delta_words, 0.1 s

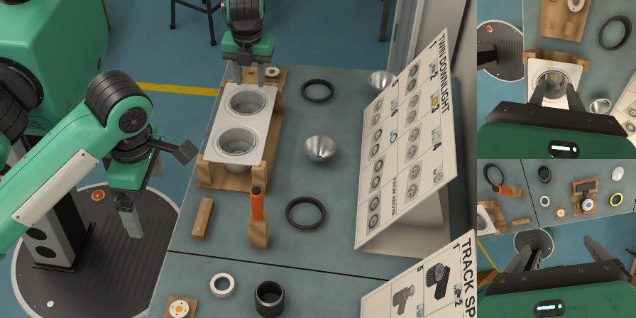R -194 749 599, 0 100 0, -19 0 -98, 110. L -31 935 1095, 1 100 0, 97 -1 -23, 42. Base. Camera 1868, -5 74 67, 100 6 0

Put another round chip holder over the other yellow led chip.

R right 0 tipaway 0 L right 19 down 6 away 39 tipaway 0 B500500500
